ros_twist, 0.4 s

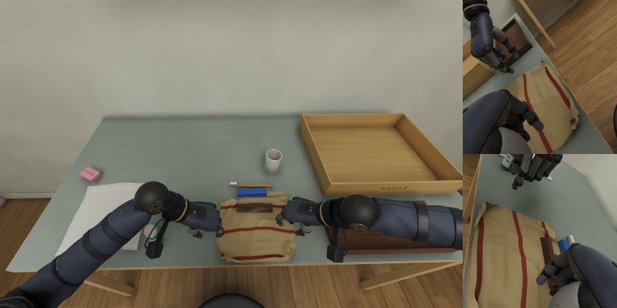R 353 -175 81, -1 0 -100, 51 86 0, 22, tips 15 21 124, 15 73 125, 6 43 74, -10 40 66, -22 39 60. L 331 65 89, 0 -2 -100, -2 100 -2, 22, tips 15 -21 125, 15 -73 126, 7 -44 74, -10 -40 66, -21 -39 60. Base. Head 0 49. Camera 128 0 674, 66 0 -75, 0 -100 0

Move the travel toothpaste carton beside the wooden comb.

right_twist: {linear: {x: 0.088, y: 0.042, z: 0.009}, angular: {x: -0.01, y: 0.00, z: -0.65}}
right_gripper: {position: 0.022}
right_thumb: {thumb_x: 0.000, thumb_y: 0.000, thumb_z: 0.000}
right_index: {index_x: 0.000, index_y: 0.000, index_z: 0.000}
right_middle: {middle_x: 0.000, middle_y: 0.000, middle_z: 0.000}
right_ring: {ring_x: 0.000, ring_y: 0.000, ring_z: 0.000}
right_little: {little_x: 0.000, little_y: 0.000, little_z: 0.000}
left_twist: {linear: {x: 0.064, y: 0.038, z: 0.028}, angular: {x: 0.00, y: 0.00, z: 0.00}}
left_gripper: {position: 0.022}
left_thumb: {thumb_x: 0.000, thumb_y: 0.000, thumb_z: 0.000}
left_index: {index_x: 0.000, index_y: 0.000, index_z: 0.000}
left_middle: {middle_x: 0.000, middle_y: 0.000, middle_z: 0.000}
left_ring: {ring_x: 0.000, ring_y: 0.000, ring_z: 0.000}
left_little: {little_x: 0.000, little_y: 0.000, little_z: 0.000}
cmd_vel: {linear: {x: 0.000, y: 0.000}, angular: {z: 0.000}}
head: {pan: 0.00, tilt: 0.00}
